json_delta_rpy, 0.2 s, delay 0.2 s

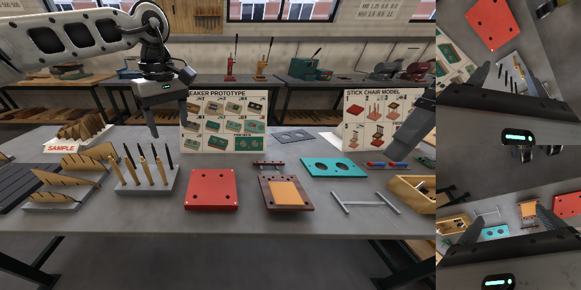R 291 -313 1160, 0 0 -100, 0 100 0, 110. L 469 126 1104, 0 0 -100, -69 73 0, 74. Base. Head 0 35. Camera 128 0 1285, 82 0 -57, 0 -100 0

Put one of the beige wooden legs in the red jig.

{"left": {"position": {"x": 0.8, "y": 12.2, "z": -12.9}, "rotation": {"roll": 0.0, "pitch": 0.0, "yaw": 7.9}, "grip": 0.58}}
